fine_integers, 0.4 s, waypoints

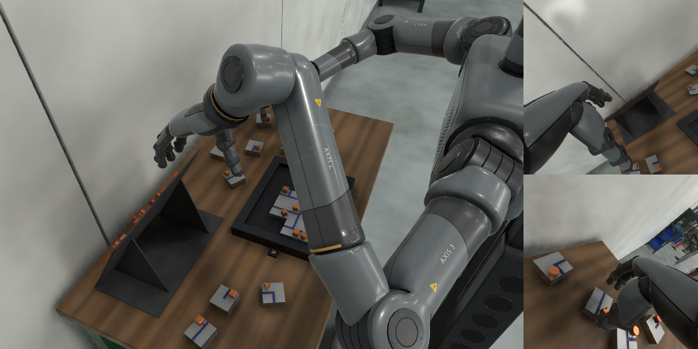R 642 -220 56, 0 0 -100, 37 -93 0, 56, tips 17 10 124, 27 83 125, 6 83 124, -13 40 66. L 493 353 375, 0 0 -100, -100 0 0, 96, tips 17 13 122, 29 -106 123, 6 -107 125, -18 -107 121. Base. Camera 194 770 836, 30 -65 -70, -91 -41 -1
64226,-22011,5644,30834,5920,-17,5639,1653,1012,12387,2685,8307,12482,560,8295,12432,-1309,3998,6642,49280,35303,37545,22210,-22215,-1,9600,1684,1264,12196,2906,-10597,12349,560,-10689,12459,-1799,-10703,12099,0,0,0

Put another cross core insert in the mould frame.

64274,-21984,2585,30836,5921,-38,5615,1661,1000,12386,2670,8251,12434,560,8270,12434,-1334,4035,6574,49282,35300,37542,22211,-22217,0,9600,1684,1262,12196,2906,-10597,12349,560,-10689,12459,-1799,-10703,12099,1,-3,2
